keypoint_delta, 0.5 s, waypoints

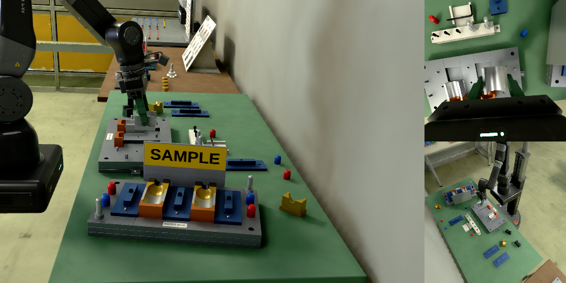R -162 417 1206, 24 97 1, 5 0 -100, 50. Base. Camera 1412, 2 37 93, 100 -6 0

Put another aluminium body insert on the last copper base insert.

R461534534497501494504501516 B500500500
